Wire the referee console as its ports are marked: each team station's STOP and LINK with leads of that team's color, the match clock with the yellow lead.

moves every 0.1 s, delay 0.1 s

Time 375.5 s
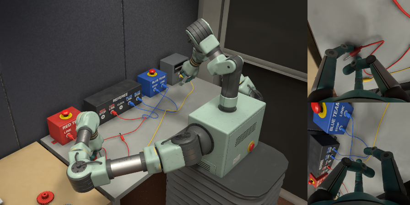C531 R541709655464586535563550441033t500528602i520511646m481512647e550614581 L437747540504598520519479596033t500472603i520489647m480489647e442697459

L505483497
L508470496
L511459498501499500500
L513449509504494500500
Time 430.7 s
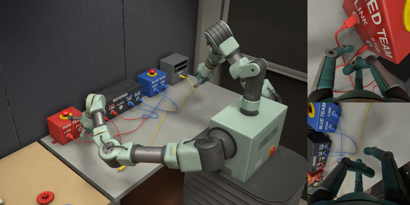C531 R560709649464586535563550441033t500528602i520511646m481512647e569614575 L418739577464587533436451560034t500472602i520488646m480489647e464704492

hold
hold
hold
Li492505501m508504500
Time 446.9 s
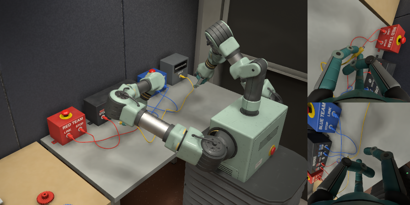C531 R560710649464586535563550441033t500528602i520511646m481512647e569614575 L468713568441581493420441492020t500471602i511498647m487497648e471659509

L503499575501534501500e508563535
L504503574501534501500
L503508573501533500500
L502517570501532500500
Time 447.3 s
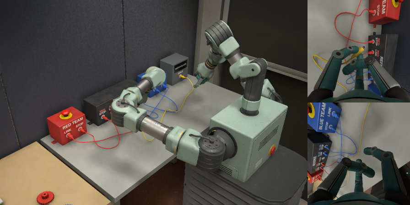C531 R560709649464586535563550441033t500528602i520511646m481512647e569614575 L469713592443581514422441520020t500471603i511498647m487497648e474677520

L502525568501531500500
L501531564501531501500
L500535561501529501500
L498536552501524501500
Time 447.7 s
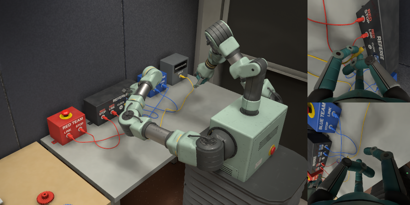C531 R560710649464586535563550441033t500528602i520511646m481512647e569614575 L470721613451581531431442544020t500471602i511498647m487497648e482694529

L495536542501517501500
L492535530
L490534521502505501500
L490530513
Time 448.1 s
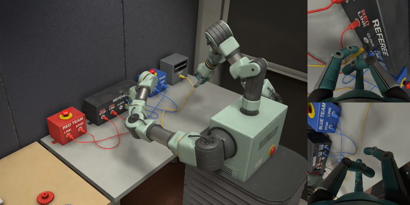C531 R560710649464586535563550441033t500528602i520511646m481512647e569614575 L468732625455581538439442553020t500471603i511498647m487497648e487699534

L492524508
L494515504
hold
hold
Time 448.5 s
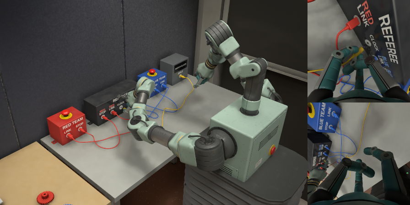C531 R560710649464586535563550441033t500528602i520511646m481512647e569614575 L466739627455581539439441553020t500471602i511498647m487497648e489702534

hold
hold
hold
hold
hold
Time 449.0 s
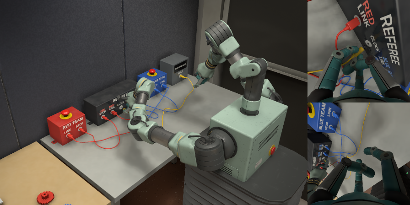C531 R560710649464586535563550441033t500528602i520511646m481512647e569614575 L465739627455580539439441553020t500471602i511498647m487497648e489702534

hold
L500498498
hold
hold
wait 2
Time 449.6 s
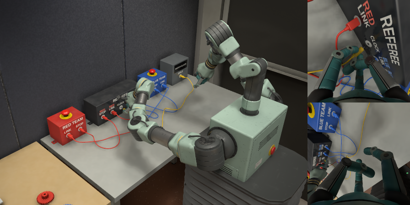C531 R560710649464586535563550441033t500528602i520511646m481512647e569614575 L465739627455580539439441553020t500471602i511498647m487497648e489702534

hold
hold
hold
hold
hold
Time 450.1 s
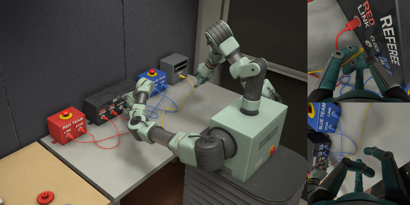C531 R560710649464586535563550441033t500528602i520511646m481512647e569614575 L465739627455580539439441553020t500471603i511498647m487497648e489702534

L499498500499500499500
L498497502
L497496504498500498500
L496496504498501498500
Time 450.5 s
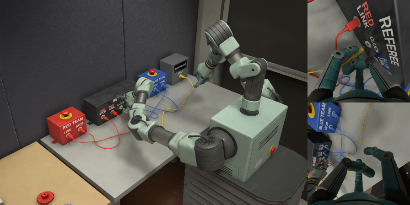C531 R560710649464586535563550441033t500528602i520511646m481512647e569614575 L464739628456581538439442553020t500471602i511498647m487497648e489701535

L498497503
L498497501
L499498500
L498498501
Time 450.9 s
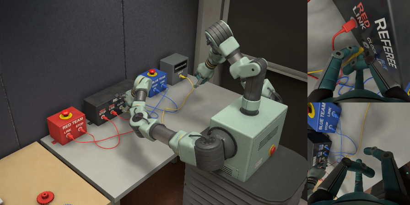C531 R560710649464586535563550441033t500528602i520511646m481512647e569614575 L464738629458582538439443555020t500471602i511498647m487497648e491699537

L497498502
L496497503
L495497504
L495498503
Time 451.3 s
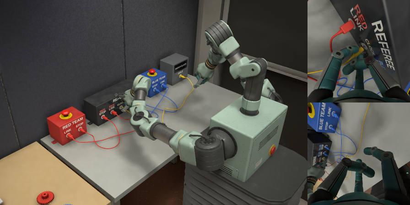C531 R560710649464586535563550441033t500528602i520511646m481512647e569614575 L463738630458582538439443555020t500471603i511497647m488496648e492698538

L495498503
L495498502
hold
L497499501
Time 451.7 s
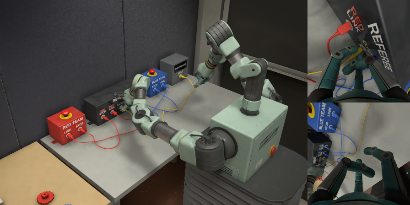C531 R560709649464586535563550441033t500528602i520511646m481512647e569614575 L462738631458583537438444555021t500471602i511495647m488494648e493697539

hold
hold
hold
hold
